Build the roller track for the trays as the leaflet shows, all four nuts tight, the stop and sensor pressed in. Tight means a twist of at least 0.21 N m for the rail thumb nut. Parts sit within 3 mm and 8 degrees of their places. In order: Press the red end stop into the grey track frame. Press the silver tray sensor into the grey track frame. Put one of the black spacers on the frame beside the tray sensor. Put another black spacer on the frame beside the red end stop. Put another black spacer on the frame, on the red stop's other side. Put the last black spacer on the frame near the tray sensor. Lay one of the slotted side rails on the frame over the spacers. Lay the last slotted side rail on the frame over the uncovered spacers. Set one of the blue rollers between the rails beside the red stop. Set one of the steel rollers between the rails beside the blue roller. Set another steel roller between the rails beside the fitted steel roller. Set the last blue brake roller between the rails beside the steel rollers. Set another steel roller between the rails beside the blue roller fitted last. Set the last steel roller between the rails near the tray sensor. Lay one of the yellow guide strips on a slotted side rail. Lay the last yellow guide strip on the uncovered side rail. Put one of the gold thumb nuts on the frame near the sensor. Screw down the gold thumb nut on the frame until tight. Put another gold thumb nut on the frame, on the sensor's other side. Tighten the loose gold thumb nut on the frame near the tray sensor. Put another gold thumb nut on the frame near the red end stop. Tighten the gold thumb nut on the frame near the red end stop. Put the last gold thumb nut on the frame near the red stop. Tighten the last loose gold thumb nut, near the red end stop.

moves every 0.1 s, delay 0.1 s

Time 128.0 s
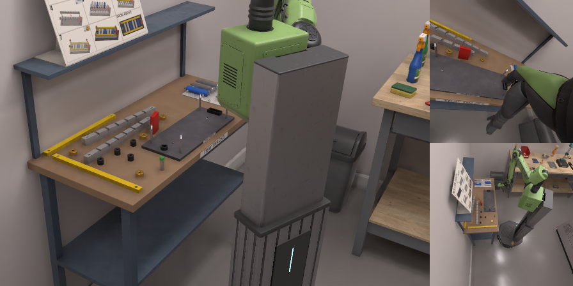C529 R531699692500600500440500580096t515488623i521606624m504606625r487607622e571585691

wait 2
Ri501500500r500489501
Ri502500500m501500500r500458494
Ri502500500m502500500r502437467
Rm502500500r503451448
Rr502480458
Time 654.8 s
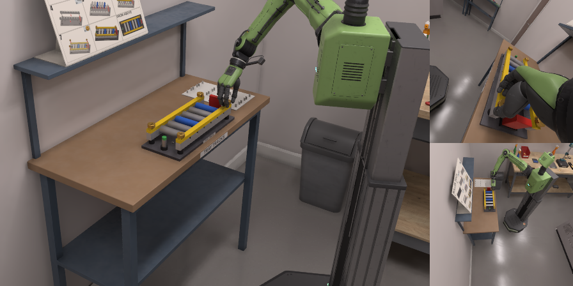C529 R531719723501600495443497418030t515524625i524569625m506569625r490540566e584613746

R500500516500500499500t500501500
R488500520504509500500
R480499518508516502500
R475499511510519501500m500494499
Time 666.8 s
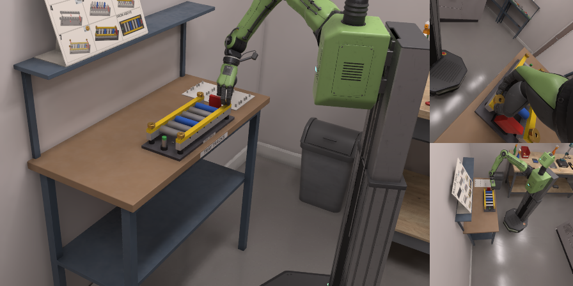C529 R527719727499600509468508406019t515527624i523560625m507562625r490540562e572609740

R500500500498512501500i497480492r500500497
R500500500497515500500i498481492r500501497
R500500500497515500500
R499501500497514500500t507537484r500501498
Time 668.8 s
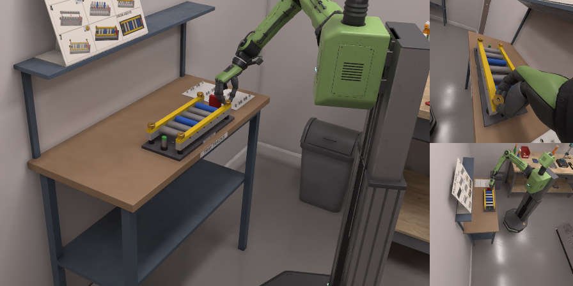C529 R526719728503598483409496459017t510528623i524560625m508560625r490543556e592618748

Rt506510498i499494498m500495498
Rt500499500i501500500m508504502
Rt500498500i500501500m506505501
Rt501497500i500503500m504505500
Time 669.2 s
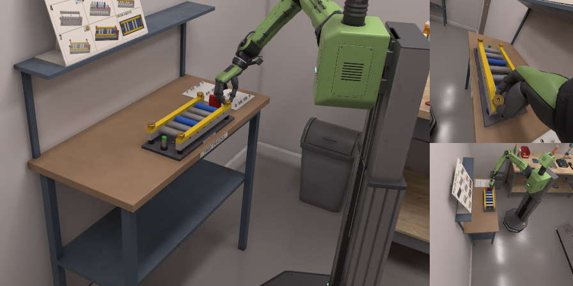C529 R526719727503598483409495459021t508525623i525561625m509562626r490543556e593618748

Rt502497500i500505500m502504500
Rt505492501i500511500m501513500r500498504
Rt505493501m499510500r500499505
Rt504498501i499506500m497506500r500499505
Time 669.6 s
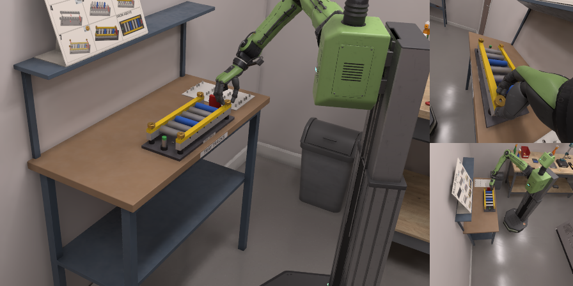C529 R527719727503598482409495459039t512518624i525571625m511573625r490541559e593618748

Rt502502500i499502500m496500500r500499505
R500500500501499500500t501503500r500499505
R501499500504489501500t501502500
R502498500507479502500m499500500
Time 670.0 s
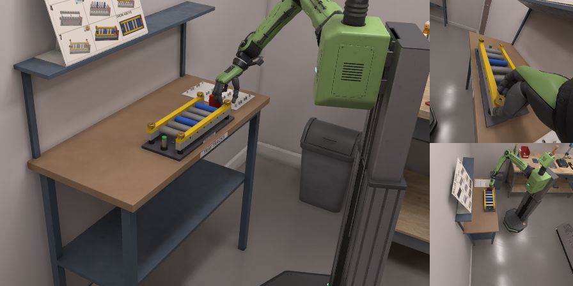C529 R527719727503599485411496454038t514520624i524573625m507573625r490540565e591617748

R502498500509474502500
R501499499509474502500
R501499499508474503500
R501499498507474503500
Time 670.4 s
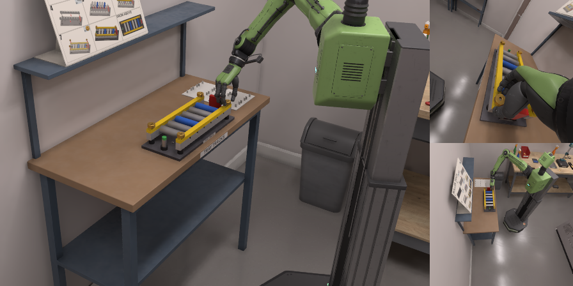C529 R528719727503600499436501424038t515520624i524573625m506573625r490540566e582612745

R501500497507474503500
R500500497506476503500t500504500i500495500m500495500
R499500498504485501500
Rt500504500i500495500m500495500
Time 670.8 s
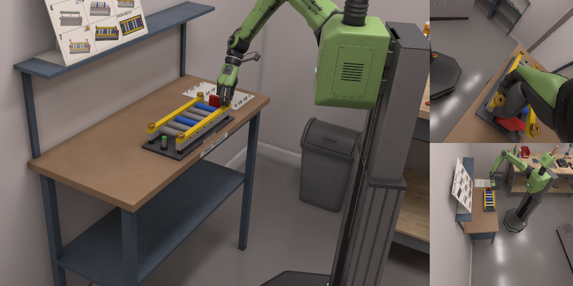C529 R527719727499600507463507407031t515523624i524569625m506570626r490540566e574609741

Rt500504500i500495500m500495500
Rt500499500i500495500m500495500
Ri500494500m500494500
R500500499500500500500i500494500m500494500
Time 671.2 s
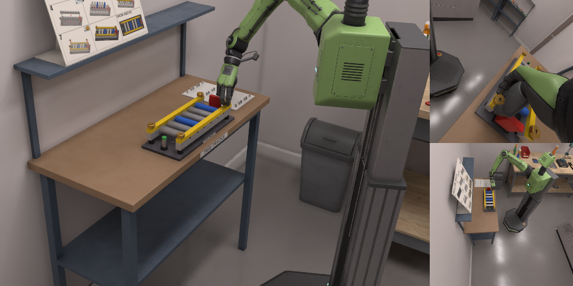C529 R527719727499600508464507407025t515523624i524563626m506564626r490540566e573609741

Ri500494500m500500499
Rt501509499i499496499m500496498
Rt502524494i498490496m499489495r500500498
Rt503529490i497487494m499486494r500500497
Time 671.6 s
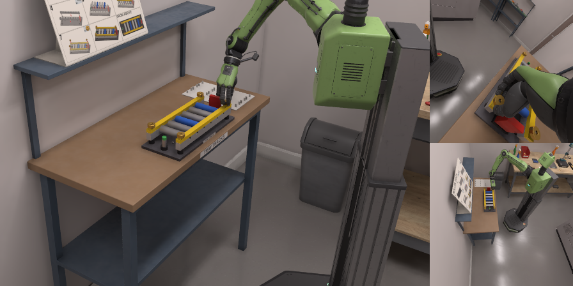C529 R527719727499600508464507407020t515526624i524560626m506562625r490540565e573609741

Rt502527491r500500497
R500500500500501500500t502528490i497485494m499484493r500500497
R500500500499506500500t502529489r500500497
R499500500498511501500t503528490r500500497
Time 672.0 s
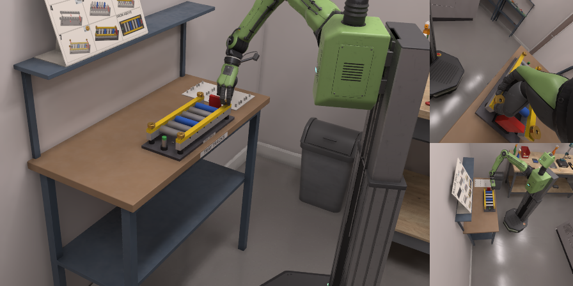C529 R528719727499600507461506408018t515527624i524559625m505562625r490541561e574610742

R500500500498513501500t504531488i497485494m500483492r500501497
R500500500497513500500t505535486i496483493m501481491r500501497
R499501500497513500500t506538483i496481492m501479490
R499501500497513500500t508537483r500501498
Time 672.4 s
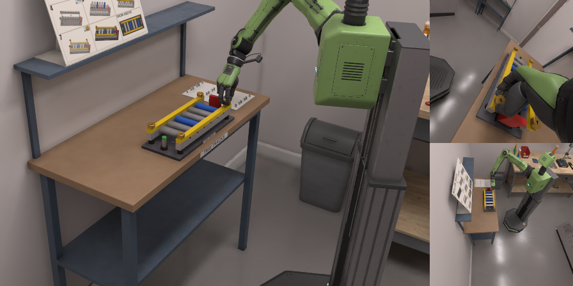C529 R527719727499600503444503417018t512527624i525558625m508562625r490541558e580611744

R500501500496513499500t508539483
R501501500496513499500i494483493m496479489r500501499
R500501499496513499500
R500501499495513499500t511538483m495477488
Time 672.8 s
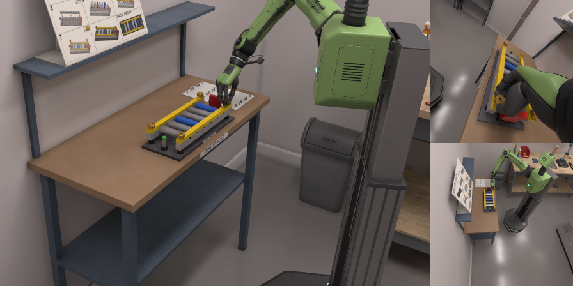C529 R527719727500600498429499430017t510527624i527556625m511562625r490543556e586614746

R501501500495513498500t513539482
R500501500495513498500
R499501500495512498500t516537483i493484492
R499501499495511498500i493482491m504481490
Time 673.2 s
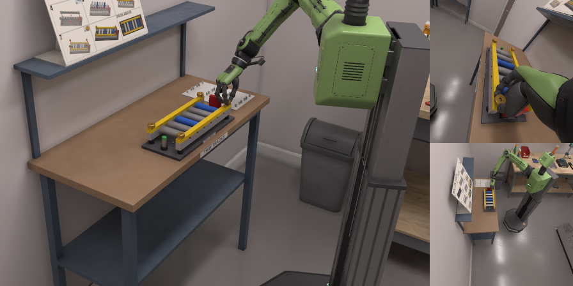C529 R527719727502600491417496444014t508529623i526558625m501559625r490543556e590616747

R499501499496508498500
Rt518537483i494480490
Ri492480490
R500500497500500500500t519536484m505484491
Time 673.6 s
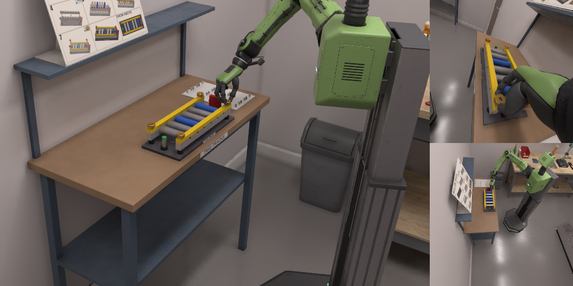C529 R527719728502599488413496450015t509529623i517563626m500556624r490543556e591617748

Rt514528490i503477491m505489494
Rt502510498i504491498m500502501
Rt495500499i501501500m498506503
Rt495499499i499502500m496507503
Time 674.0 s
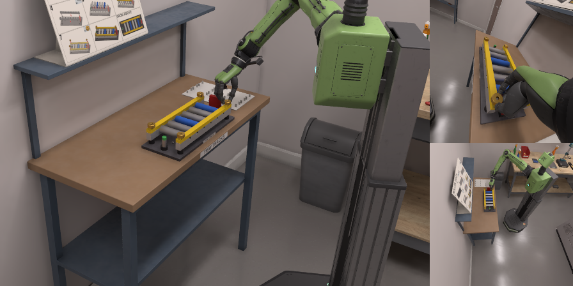C529 R526719728502599488413496450016t511527623i520563626m502553622r490543556e591617748

Rt498498499i500504500m498507502
Rt501498500i500504500m498505500
Rt505493501i501509500m499514500r500498504
Rt508493502i503507500m503513501r500499505
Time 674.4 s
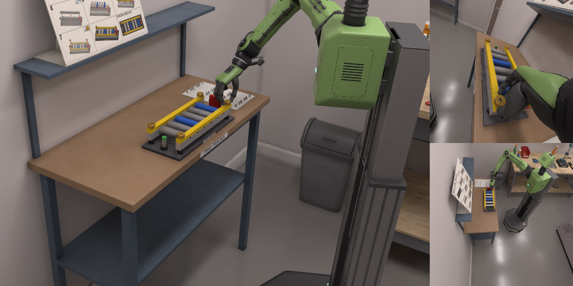C529 R527719727502599487414496450029t509523623i520569626m499564624r490542557e591617748

Rt508495501m504509501r500499505
Rt503500501m505503501r500499506
R500500500i501500499m503501500
Rt499502500m503500500
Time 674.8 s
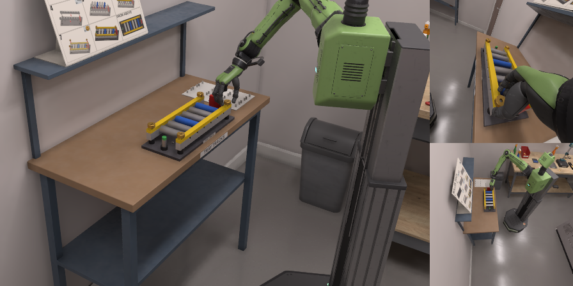C529 R527719727502599487414496450039t515519625i523573626m505573625r490540565e591617748

Rr500500501
Rt500501500i501500500
hold
R500499500
R500496500e501496500
R500489500e501489500
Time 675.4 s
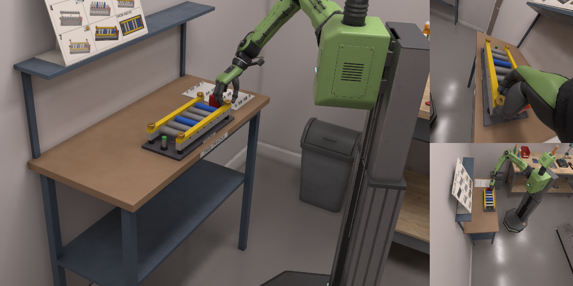C529 R527719727502599487414496450037t515520625i524573625m506573625r490540566e591616748

R501481499e501482500
R501475499e500478500
R501471500e500476500
R501472500e500477500
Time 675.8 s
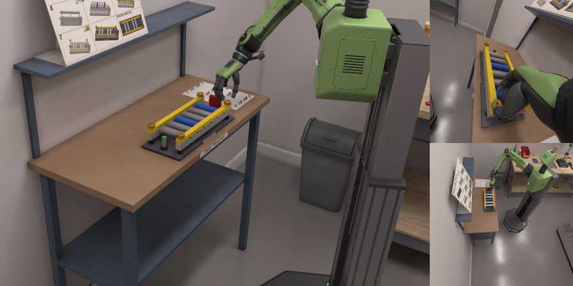C529 R527711727502599487414495450037t515520625i524573625m507573625r490540566e591607748

R501474500e500478500
R502475500e500478500
R502475500e500478500
R503475500e500478500
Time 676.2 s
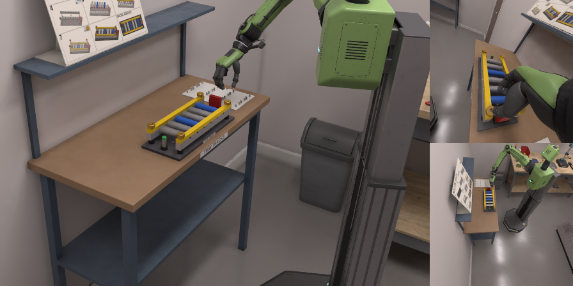C529 R526700727502599486414495449037t515520625i524573625m507573625r490540566e591597748

R503478499e501479500
R502483500e501481501
R501490500e501489500
hold
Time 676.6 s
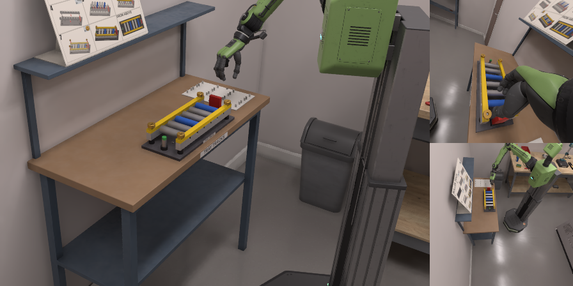C529 R527692727502599487414496450037t515520625i524573625m507573625r490540566e591589748

hold
R499500500
hold
hold
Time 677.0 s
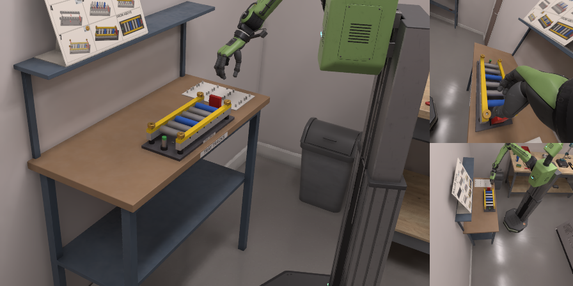C529 R527692727502599487414496450037t515520625i524573625m507573625r490540566e591589748

hold
hold
hold
hold
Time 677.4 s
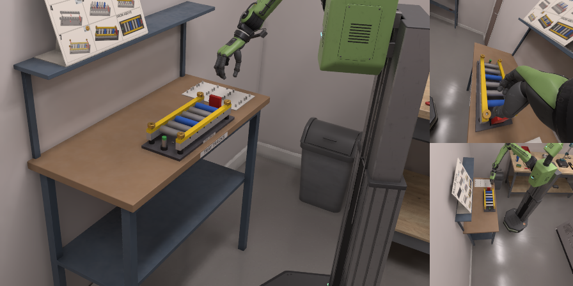C529 R527692727502599487414496450037t515520625i524573625m507573625r490540566e591589748

hold
hold
hold
hold
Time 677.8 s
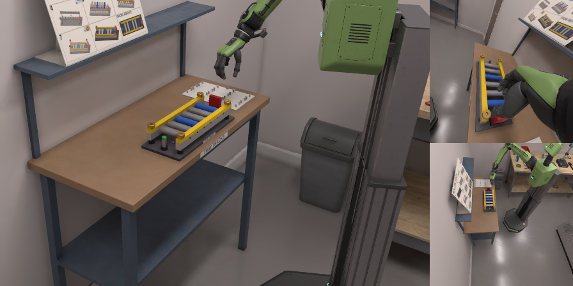C529 R527692727502599487414496450037t515520625i524573625m507573625r490540566e591589748

done
